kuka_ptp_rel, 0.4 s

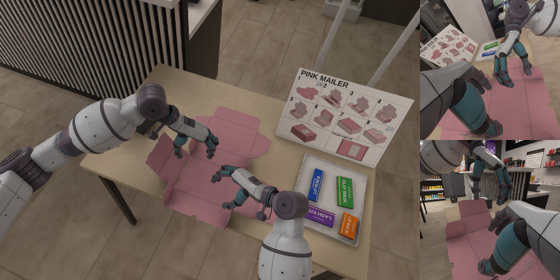R joints 47 27 -10 101 83 -80 -13, 674 -124 98, -23 56 -80, 69 67 27, 72, tips 22 12 153, 30 104 155, 6 105 154. L joints 82 30 -50 96 77 -78 -7, 734 5 173, -12 -6 -99, -47 88 0, 81, tips 21 -7 154, 30 -109 155, 6 -109 154. Torso joints 477. Base. Camera 290 -219 993, 52 20 -83, 40 -92 3

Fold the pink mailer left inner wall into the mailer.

R: PTP_REL {A1 -12.20, A2 -3.82, A3 11.78, A4 6.02, A5 8.12, A6 6.54, A7 12.21}
R: GRIP(61.5)
R: SET_thumb({thumb_x 0.1, thumb_y 4.7, thumb_z 0.0})
R: SET_index({index_x 0.0, index_y -4.1, index_z 0.0})
R: SET_middle({middle_x 0.0, middle_y -1.6, middle_z 0.0})
L: PTP_REL {A1 -4.26, A2 -3.08, A3 -2.42, A4 0.16, A5 -10.91, A6 5.10, A7 13.96}
L: GRIP(60.2)
L: SET_thumb({thumb_x -0.1, thumb_y -4.6, thumb_z 0.1})
L: SET_index({index_x 0.0, index_y 6.9, index_z 0.1})
L: SET_middle({middle_x 0.0, middle_y 8.0, middle_z 0.1})
